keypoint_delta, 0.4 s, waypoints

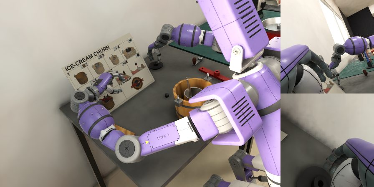R -14 729 1264, 0 100 0, -64 0 77, 43, tips 15 19 124, 23 77 125, 6 76 125, -10 40 66. L -181 615 882, 55 67 51, -24 70 -67, 37, tips 15 -21 124, 24 -72 125, 6 -72 125, -10 -40 66. Base. Camera 1557, -9 61 79, 99 14 0

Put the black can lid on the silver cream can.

R500521500503501496498501503t500497500i500501500m500501500r499500501 L500500500499503497501497503t500500500i500500500m500500500r500500500 B500500500
